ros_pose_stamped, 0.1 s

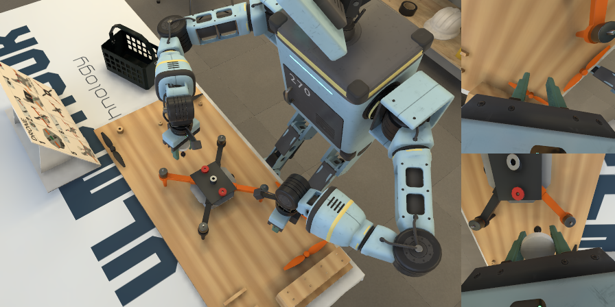R 476 -147 909, 0 0 -100, 98 21 0, 46. L 360 210 863, -1 0 -100, -94 -34 1, 34. Base. Camera 815 453 1946, -37 -41 -83, -81 59 7
right_pose: {position: {x: 0.4761, y: -0.1474, z: 0.9090}, orientation: {x: 0.630, y: 0.776, z: 0.002, w: 0.001}}
right_gripper: {position: 0.0461}
left_pose: {position: {x: 0.3597, y: 0.2098, z: 0.8634}, orientation: {x: 0.820, y: -0.572, z: -0.004, w: 0.001}}
left_gripper: {position: 0.0344}
base: {forward: 0.0000, left: 0.0000, turn_left: 0.000}

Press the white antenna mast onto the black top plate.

right_pose: {position: {x: 0.4572, y: -0.0906, z: 0.9199}, orientation: {x: 0.571, y: 0.821, z: 0.002, w: 0.001}}
right_gripper: {position: 0.0362}
left_pose: {position: {x: 0.3463, y: 0.2461, z: 0.8571}, orientation: {x: 0.917, y: -0.399, z: -0.003, w: 0.002}}
base: {forward: -0.0002, left: 0.0001, turn_left: 0.000}
